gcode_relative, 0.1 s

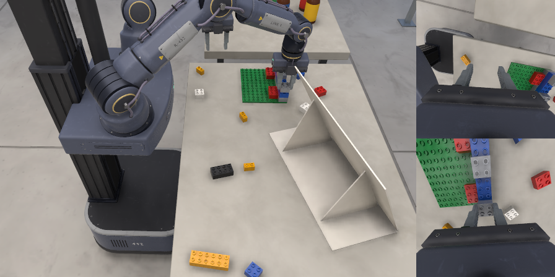R 567 58 69, 0 0 -100, 100 1 0, 30. L 327 236 107, 0 0 -100, 99 12 0, 55. Base. Camera 328 -894 851, -2 67 -75, 100 3 0

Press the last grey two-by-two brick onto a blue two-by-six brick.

T1 G91 G1 X0.0 Y0.0 Z-1.2 A0.0 B0.0 C0.0 S0.0
